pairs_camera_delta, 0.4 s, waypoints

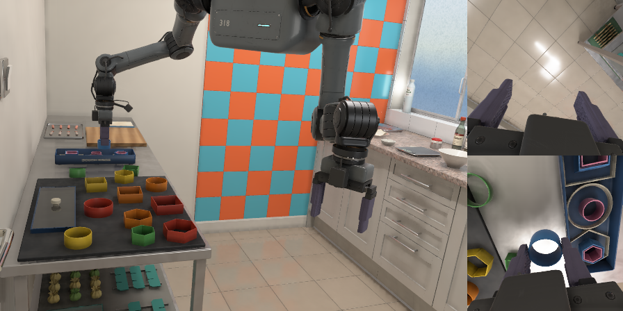R -494 -57 1639, -9 97 25, -34 -26 91, 48. L 218 129 889, -9 96 26, -79 -23 57, 94. Base. Camera 524, 9 -96 -26

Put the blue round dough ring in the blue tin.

R: position x=-56 y=-7 z=+80 rotation rx=+0.2 ry=+0.0 rz=+0.2 grip=-3 | L: position x=+0 y=+0 z=+0 | base forward=+0 left=+0 turn_left=+0.0
